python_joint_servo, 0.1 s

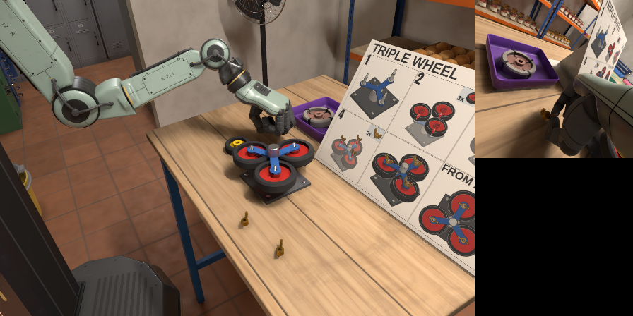R joints -6 12 94 -25 -73 38, 664 -9 864, 6 -3 -100, 85 -52 7, 0, tips 23 45 128, 25 63 130, 8 52 86, -13 48 76. Torso joints 705. Camera 476 -818 1377, 8 82 -57, 98 -16 -9
arm.servo_j([-0.102, 0.204, 1.641, -0.429, -1.269, 0.663])
arm.gripper.move(0.000)
arm.move_thumb(0.023, 0.045, 0.128)
arm.move_index(0.025, 0.063, 0.130)
arm.move_middle(0.008, 0.052, 0.086)
arm.move_ring(-0.013, 0.048, 0.076)
torso.move(0.705)

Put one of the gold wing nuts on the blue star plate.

arm.servo_j([-0.100, 0.220, 1.718, -0.417, -1.354, 0.620])
arm.move_thumb(0.023, 0.050, 0.126)
arm.move_index(0.026, 0.059, 0.127)
arm.move_middle(0.008, 0.052, 0.082)
arm.move_ring(-0.013, 0.048, 0.074)
